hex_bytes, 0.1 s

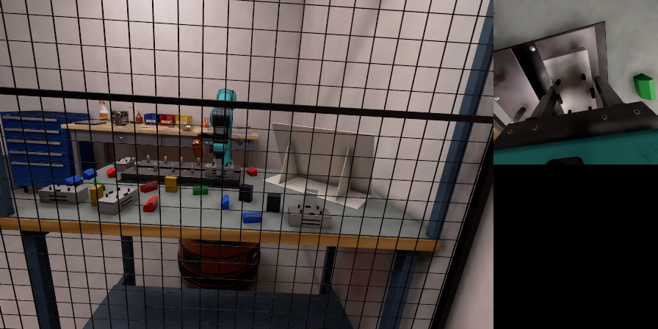R -100 291 995, -1 100 0, 1 0 -100, 70. Base. Camera 346, 1 25 97, 100 -6 0

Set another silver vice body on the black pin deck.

80D8017BF8008008005D4800800800
